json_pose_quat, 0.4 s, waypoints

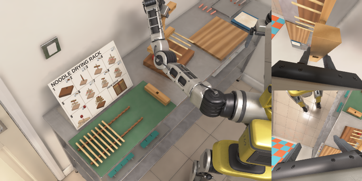R 340 29 445, 0 0 -100, 0 100 0, 110. L 611 477 346, 58 -28 -77, 42 91 -2, 40. Base. Camera -570 426 1253, 58 10 -81, 17 -99 0
{"right": {"position": [0.340, 0.029, 0.445], "rotation": [0.001, 0.000, 1.000, 0.000], "gripper": 0.110}, "left": {"position": [0.611, 0.477, 0.346], "rotation": [0.330, 0.197, 0.920, -0.079], "gripper": 0.040}, "base": [0.000, 0.000, 0.000]}

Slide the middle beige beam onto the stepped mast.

{"left": {"position": [0.622, 0.476, 0.281], "rotation": [0.331, 0.215, 0.915, -0.079], "gripper": 0.001}}
